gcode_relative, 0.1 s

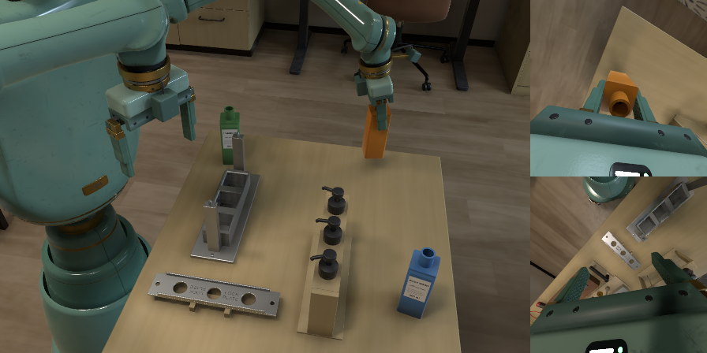R 412 4 307, 0 0 -100, 0 100 0, 110. L 502 537 136, 15 14 -98, 69 -72 0, 44. Base. Camera 939 -333 776, -51 56 -66, 74 67 0

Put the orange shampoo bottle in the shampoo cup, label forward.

T2 G91 G1 X0.2 Y0.1 Z2.7 A0.0 B0.0 C0.0 S34.4
